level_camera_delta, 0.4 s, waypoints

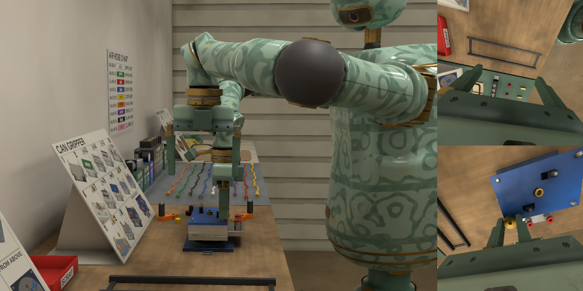R 14 289 1097, -1 100 -1, 9 1 100, 24. L -28 152 891, -1 100 -1, 100 1 -5, 108. Base. Camera 384, 0 12 99, 100 0 0

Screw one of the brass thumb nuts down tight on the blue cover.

R500505500500500500476
